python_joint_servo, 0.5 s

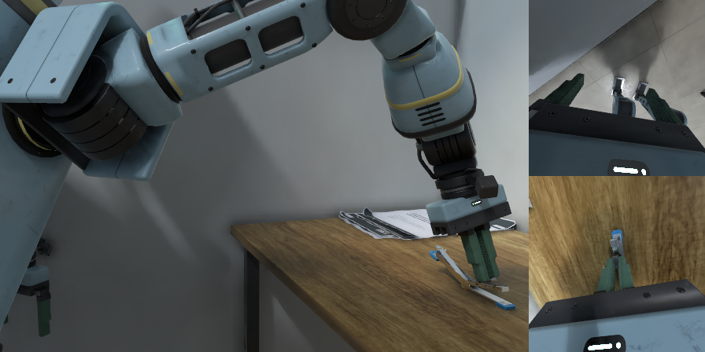R joints -4 127 -10 86 -70 47 139, 458 -658 791, 0 -31 -95, -72 66 -22, 8. L joints 35 32 -38 127 27 -106 50, 317 190 595, 0 0 -100, 0 -100 0, 110. Torso joints 304. Camera -429 -737 1055, 88 45 -14, 46 -89 0
right.servo_j([-0.064, 2.220, -0.167, 1.498, -1.214, 0.815, 2.427])
right.gripper.move(0.008)
left.servo_j([0.608, 0.558, -0.659, 2.221, 0.465, -1.843, 0.867])
left.gripper.move(0.110)
torso.move(0.304)

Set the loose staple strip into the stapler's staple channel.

right.servo_j([-0.069, 2.218, -0.172, 1.504, -1.221, 0.804, 2.435])
right.gripper.move(0.006)
